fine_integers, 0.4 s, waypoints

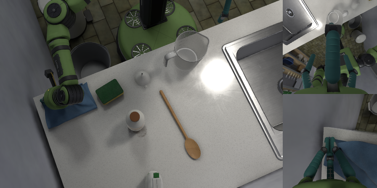R 364 -687 930, -30 -57 -76, -59 74 -32, 3. L 409 -61 1323, 0 0 -100, 0 -100 0, 102. Camera 711 -426 2055, -20 8 -98, 39 92 0
36371,-68669,93047,7099,-24734,6787,335,40876,-6117,132285,31402,26,11,10199

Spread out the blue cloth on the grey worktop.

36360,-68664,93069,7100,-24733,6787,1850,40868,-6102,132311,31403,23,9,10200
